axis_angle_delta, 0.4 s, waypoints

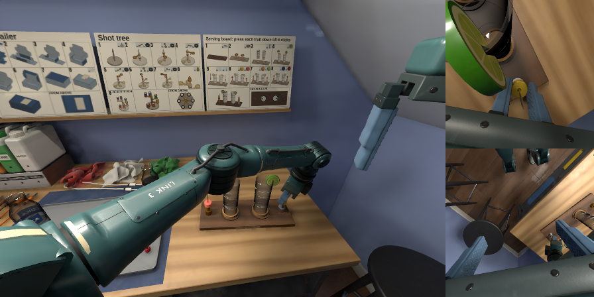R 336 -101 406, 0 0 -100, 0 100 0, 110. L 593 32 73, 6 26 -96, 98 -20 1, 24. Base. Head 26 29. Camera 110 39 511, 79 38 -48, 43 -90 0

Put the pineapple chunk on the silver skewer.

right position: 0.1 0.0 0.0; rotation: 0.04 1.00 -0.09 0.1
left position: 0.1 0.0 0.5; rotation: -0.46 0.68 -0.57 0.2; gripper: 1.4
base: 0.0 0.0 0.0
